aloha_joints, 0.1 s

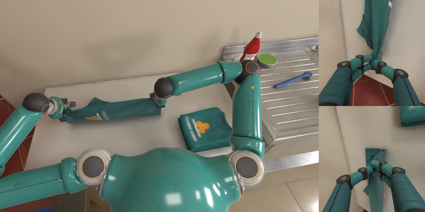R joints 138 43 -77 120 83 -88 -81, 445 38 167, 50 9 -86, -85 -15 -50, 0, tips 0 -6 142, 12 5 144, -12 7 145. L joints 141 141 -91 138 91 -81 37, 373 453 166, 50 9 -86, -85 -15 -50, 0, tips 0 7 143, 12 -7 144, -12 -6 144. Torso joints 355. Base. Camera -106 32 842, 60 0 -80, 1 -100 0
[2.453, 2.465, -1.586, 2.405, 1.590, -1.406, 0.643, 0.00, 0.000, 0.007, 0.143, 0.012, -0.007, 0.144, -0.012, -0.006, 0.144, 2.414, 0.758, -1.350, 2.103, 1.441, -1.533, -1.420, 0.00, 0.000, -0.006, 0.142, 0.012, 0.005, 0.144, -0.012, 0.007, 0.145, 0.355, 0.000, 0.000, 0.000]

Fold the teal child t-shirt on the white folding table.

[2.435, 2.500, -1.596, 2.440, 1.589, -1.401, 0.639, 0.00, 0.000, -0.012, 0.131, 0.012, 0.009, 0.137, -0.012, 0.009, 0.137, 2.400, 0.751, -1.353, 2.137, 1.445, -1.535, -1.382, 0.00, 0.000, 0.013, 0.131, 0.012, -0.010, 0.136, -0.012, -0.010, 0.137, 0.355, 0.000, 0.000, 0.000]
